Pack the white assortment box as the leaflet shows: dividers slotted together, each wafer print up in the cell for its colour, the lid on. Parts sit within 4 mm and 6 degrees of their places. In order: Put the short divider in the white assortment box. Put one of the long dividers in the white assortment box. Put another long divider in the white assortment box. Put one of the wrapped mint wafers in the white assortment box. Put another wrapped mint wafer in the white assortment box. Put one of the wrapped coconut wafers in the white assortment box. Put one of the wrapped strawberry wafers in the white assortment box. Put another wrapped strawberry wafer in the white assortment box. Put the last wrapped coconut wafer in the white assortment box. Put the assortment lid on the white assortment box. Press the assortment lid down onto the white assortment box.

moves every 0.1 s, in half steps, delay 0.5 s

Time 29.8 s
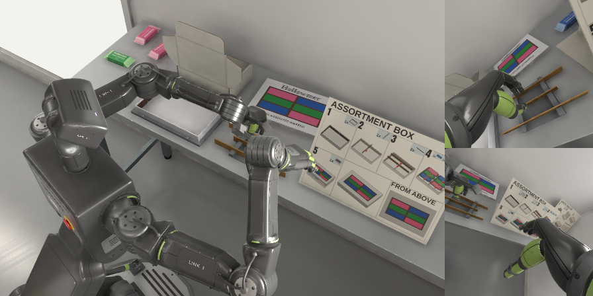C550 R532759444499600499575501566096t515488623i521606624m504606625r487607622l472604602e508761373 L517812524500600500445500417025t515473625i524433625m506434625r490459566l479461559e432760537

hold
L496522500
L494542499
L494548499
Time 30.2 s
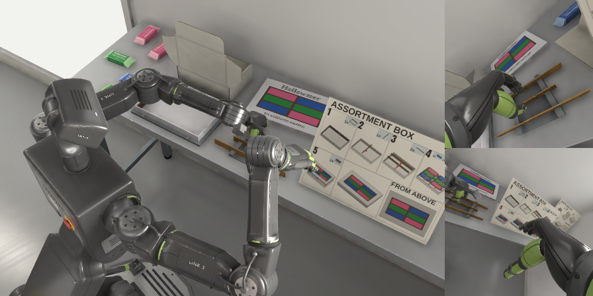C550 R533759444499600499575501566096t515488623i521606624m504606625r487607622l472604602e508761373 L517817524500600500445500417025t515473625i524433625m506434625r490459566l479461559e433764537

L496536500e498538499
L496522500e502534496
Le502516496
hold
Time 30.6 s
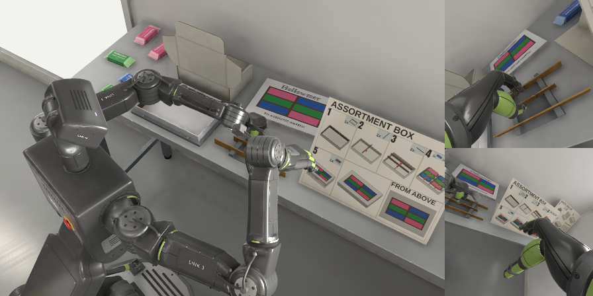C550 R532759444499600500575501566096t515488623i521606624m504606625r487607622l472604602e508761373 L517820524500600500445500417025t515473625i524433625m506434625r490459566l479461559e433765537

hold
hold
Lt500494500i500505500m500505500
hold
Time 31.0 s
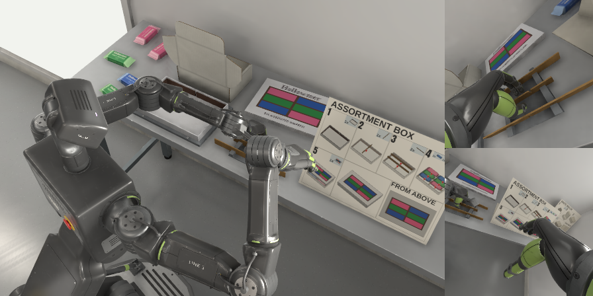C550 R533759444499600499575501566096t515488623i521606624m504606625r487607622l472604602e508761373 L517827524500600500445500417025t515473625i524433625m506434625r490459566l479461559e432773537

Lt500494500i500505500m500505500
Lt500495500i500505500m500505500
Lt500495500i500505500m500505500
Lt500495500i500505500m500505500
Lt500495500i500506500m500506500
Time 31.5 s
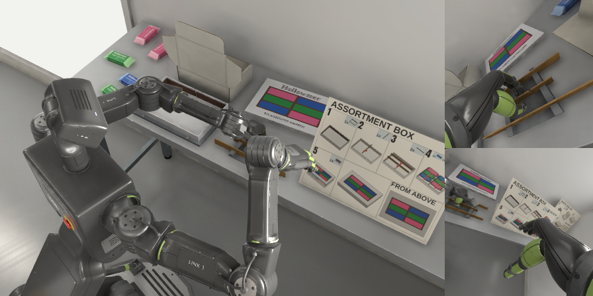C550 R533759444499600499575501566096t515488623i521606624m504606625r487607622l472604602e507761372 L517827524500600500445500417020t515470625i524436625m506436626r490459566l479461559e432773537

Lt500495500i500506500m500501500
Li500502500m500502499
Lt501494497i499503498m500504497r500500499
Lt501487494i498507496m500508496r500500497l500499498
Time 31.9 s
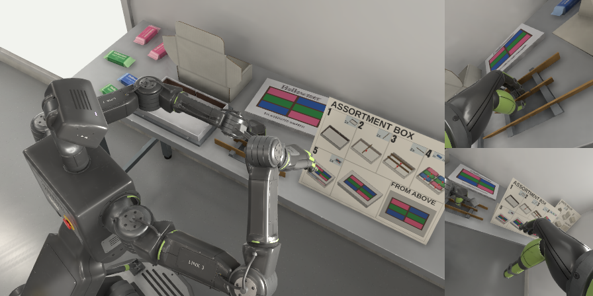C550 R532759444499600499575501566096t515488623i521606624m504606625r487607622l472604602e507761372 L517827524500600500445500417007t515464625i524442626m506442626r490459566l479461559e432773537

Lt502480491i497511495m499511494l500500497
L496492498t502481492m499511495r500500497l501500497
L496472498t502482493r500500497l501500498
L490450502500504500500l501499498
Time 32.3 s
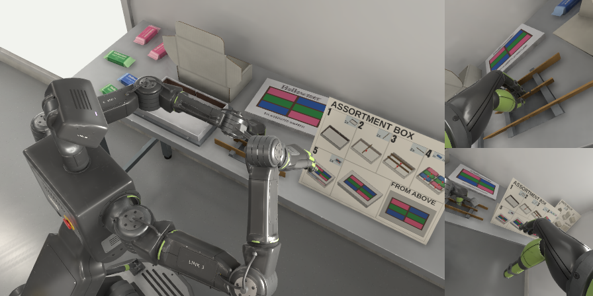C550 R533759444499600499575501566096t515488623i521606624m504606625r487607622l472604602e508761372 L517827525500600500445500417001t515460625i524445626m506444626r490459566l479461559e432773537

L468446519500518500500r500500497l500500498
L445454542500536500500l500500498e437476582
L424468561502550501500r499500497l500500498e404480600
L414476568502558501500e391488597
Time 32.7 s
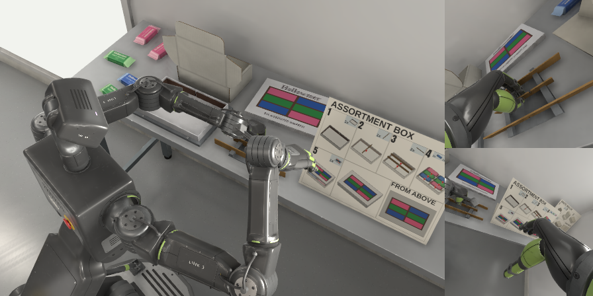C550 R533759444499600499575501566096t515488623i521606624m504606625r487607622l472604602e508761372 L517826525500600500445500417000t515458623i523445625m505445625r490459563l479461556e432773537

L410480568502560501500t502482492r500499497l500499498e380500587
L411478566502560501500e375502572
L411478564502560501500e376496555
L411482566501562503500r499499499l500499499
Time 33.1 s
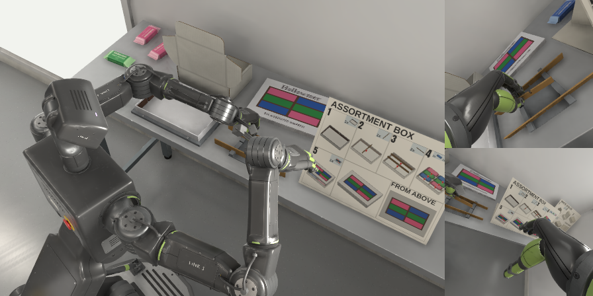C550 R533759443499600500575501566096t515488623i521606624m504606625r487607622l472604602e507761372 L509816530500600501430500428000t515458624i523445625m506446625r491460560l479461554e425768546

L410480568499562502500
L412480569500560500500
L412480569502560501500r500498499l500499500
L412480569502560501500
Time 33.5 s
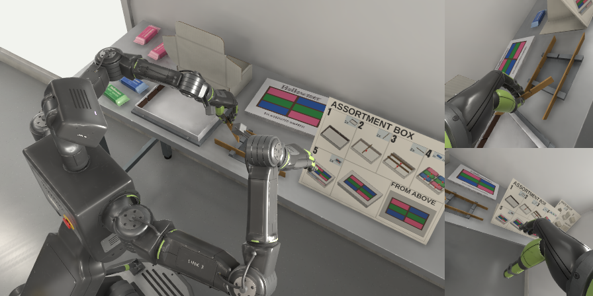C550 R532759444499600500575501566096t515488623i521606624m504606625r487607622l472604602e507761372 L491812545501600502406501465000t515458624i523445625m506446625r490459557l479460552e400766565

L412482567501560503500
L416490564499558502500
L439514546499542502500
L465538526499524502500
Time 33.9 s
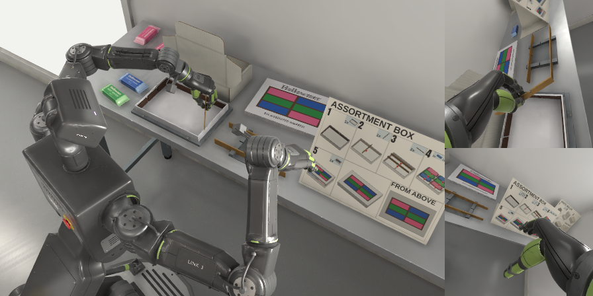C550 R532759444499600500575501566096t515488623i521606624m504606625r487607622l472604602e507761372 L472808559501600503400501509000t515458624i523445625m506446625r490458556l478459551e375767572

L485532509499512502500
hold
hold
L498498499
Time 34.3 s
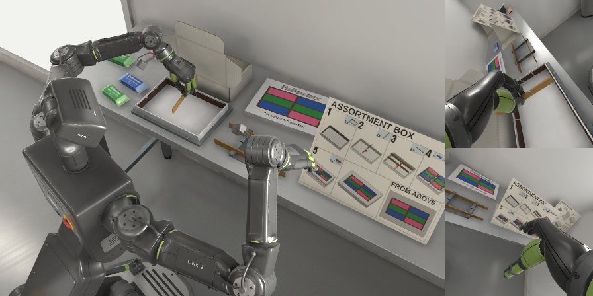C550 R532759444499600500575501566096t515488623i521606624m504606625r487607622l472604602e507761372 L454805572503600503413501549000t515458624i523445625m506446625r490457556l478458551e362769573

hold
hold
hold
hold
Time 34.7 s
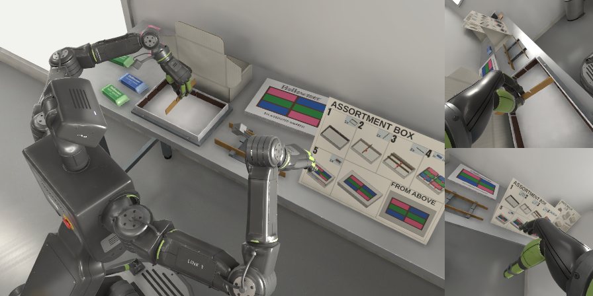C550 R532759444499600499575501566096t515488623i521606624m504606625r487607622l472604602e507761372 L452811574502600503417500556000t515458624i523445625m506446625r490457556l478458551e360772572

hold
hold
L499498497
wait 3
L495520502502502501500
L491540505503504499500e494506499
L494536504e492508499
L496518500
